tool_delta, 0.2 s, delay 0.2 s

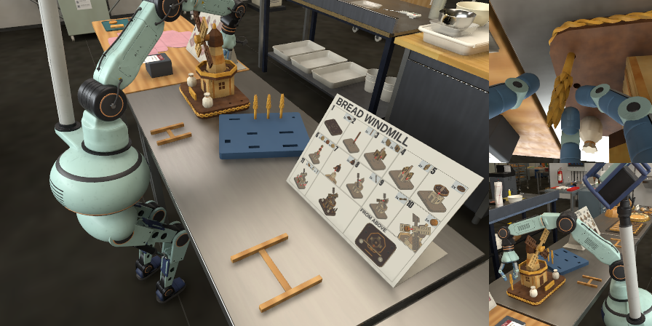R -112 580 1483, -28 96 8, -25 1 -97, 29, tips 0 -39 147, 12 7 147, -12 7 147. Base. Camera 690, 0 61 79, 100 0 0

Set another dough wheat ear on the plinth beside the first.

R497502465499501494501t500498500i500500499m500500500 B500500500
